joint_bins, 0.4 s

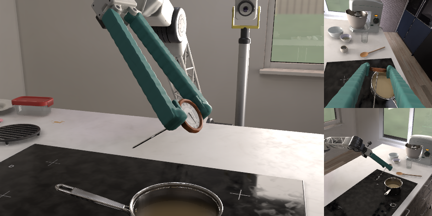R joints 3 35 43 42 85 105, 1114 218 250, 28 65 -71, 95 -30 10, 69. Torso joints 130. Camera 1759 389 443, -91 -31 -27, -32 95 0

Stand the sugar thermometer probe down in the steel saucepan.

116 134 128 124 86 181 74 128
